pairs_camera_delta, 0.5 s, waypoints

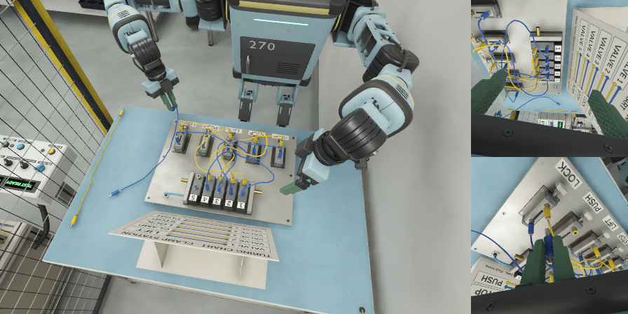R -231 -186 954, 22 67 71, 68 -63 38, 11. L 142 32 646, -36 35 86, -40 78 -48, 110. Base. Camera 911, 1 -51 -86

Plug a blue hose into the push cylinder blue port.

R: position x=+83 y=+33 z=-4 rotation rx=-11.0 ry=+5.6 rz=-22.9 grip=-11 | L: position x=+0 y=+0 z=+0 | base forward=+0 left=+0 turn_left=+0.0
